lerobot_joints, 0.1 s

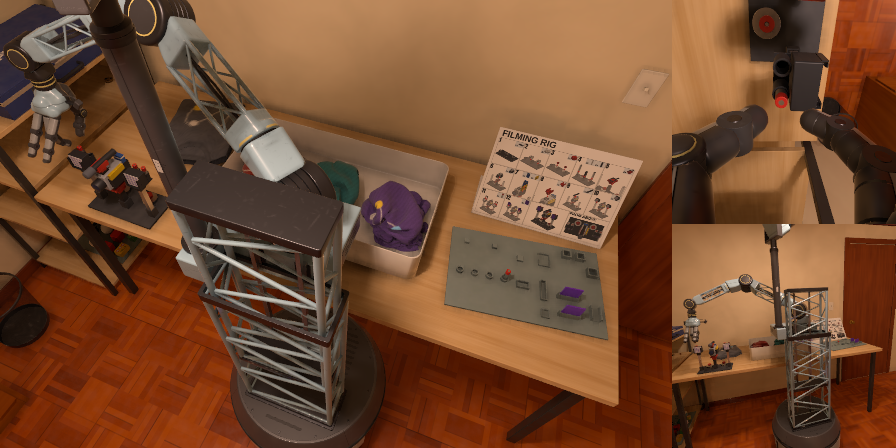R joints -62 57 38 67 -30 66 -81, 180 838 264, -6 2 -100, -100 2 6, 28, tips 0 -26 176, 30 125 157, 0 24 178, -30 122 159. Torso joints 581. Base. Camera -507 -310 1181, 57 22 -79, 36 -93 0
{"j1.pos": -61.6, "j2.pos": 56.7, "j3.pos": 37.9, "j4.pos": 66.7, "j5.pos": -30.4, "j6.pos": 65.7, "j7.pos": -80.8, "grip.pos": 18, "thumb_x.pos": 0.0, "thumb_y.pos": -26.4, "thumb_z.pos": 175.9, "index_x.pos": 30.3, "index_y.pos": 124.9, "index_z.pos": 156.8, "middle_x.pos": 0.0, "middle_y.pos": 24.5, "middle_z.pos": 178.2, "ring_x.pos": -30.3, "ring_y.pos": 122.1, "ring_z.pos": 159.4, "t1.pos": 581.4, "forward.pos": 0.0, "left.pos": 0.0, "turn_left.pos": 0.0}

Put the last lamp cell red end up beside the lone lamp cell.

{"j1.pos": -58.6, "j2.pos": 52.7, "j3.pos": 38.9, "j4.pos": 71.5, "j5.pos": -29.4, "j6.pos": 65.3, "j7.pos": -81.2, "grip.pos": 18, "thumb_x.pos": 0.0, "thumb_y.pos": -26.8, "thumb_z.pos": 175.8, "index_x.pos": 30.3, "index_y.pos": 124.8, "index_z.pos": 156.9, "middle_x.pos": 0.0, "middle_y.pos": 24.8, "middle_z.pos": 178.1, "ring_x.pos": -30.3, "ring_y.pos": 124.6, "ring_z.pos": 157.5, "t1.pos": 581.4, "forward.pos": 0.0, "left.pos": 0.1, "turn_left.pos": 0.0}
